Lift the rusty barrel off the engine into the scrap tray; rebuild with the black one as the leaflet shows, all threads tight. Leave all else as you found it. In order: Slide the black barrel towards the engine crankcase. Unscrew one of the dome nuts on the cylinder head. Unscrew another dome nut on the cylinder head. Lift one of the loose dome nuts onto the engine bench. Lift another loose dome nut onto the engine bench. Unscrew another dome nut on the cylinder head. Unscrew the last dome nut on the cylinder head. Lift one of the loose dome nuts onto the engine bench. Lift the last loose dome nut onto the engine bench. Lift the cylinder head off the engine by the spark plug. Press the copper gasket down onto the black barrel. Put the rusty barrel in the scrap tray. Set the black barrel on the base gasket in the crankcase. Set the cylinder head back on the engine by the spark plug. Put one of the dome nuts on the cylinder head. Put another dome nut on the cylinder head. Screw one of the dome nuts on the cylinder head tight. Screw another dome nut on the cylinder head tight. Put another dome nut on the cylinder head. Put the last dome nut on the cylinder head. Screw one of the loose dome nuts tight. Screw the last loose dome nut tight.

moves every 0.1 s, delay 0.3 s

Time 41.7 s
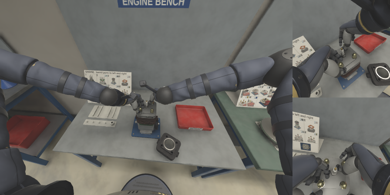C546 R511611350462591514534500594013t515527624i515566625m506543575r490540566l478539560e591531303 L499612332538591486466500406014t515474624i515433625m507457574r490460566l479461559e406524301 E505546

R517499484t495507499 L484501516i500507499
R501499479t496509498 L501499522i500506499
R485501484t499503499 L517500517i500502500
R474501496t501500500e476499511 L526501506i499500500
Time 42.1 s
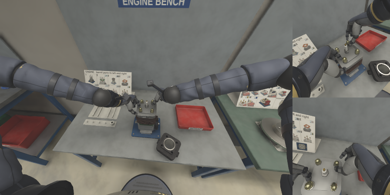C546 R520611350462591514534500594017t516523625i515566625m506543575r490540566l478539560e598531300 L492612332538591486466500406015t515474624i515431626m507457574r490460566l479461559e401524298 E505546

R475500507 L522500494i500499500
R481499514 L516499483t509493501
R499500517t503498501i501494499 L504499480t511488500
R513500517t506496501i500499500 L493499478t507490499
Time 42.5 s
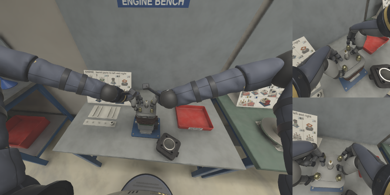C546 R513611345462591514534500594016t515528624i514573626m506543575r490540566l478539560e594531301 L498611337537592486466499406022t505482624i515434625m507457574r490460566l479461559e407522301 E505546

R526499507e517498492 L482500490t501497500
R528499494t501499500e523496488 L476499504t498501500
R518499485t495505499e518497490 L481500515t497503500i500506499
R503499480t495509499e506498496 L497500521i500508499
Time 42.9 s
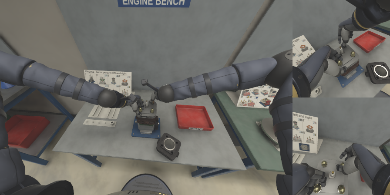C546 R514611352461591513533501594015t517525625i515567625m506543575r490540566l478539560e593532302 L497611330538591486466500406012t518471624i515430626m507457574r490460566l479461559e405524300 E505546

R487500484t498504500 L514500518i500502500
R476501494t500501500 L525501508
R476501505 L523500496i500499500
R479500512 L518499485t508494500
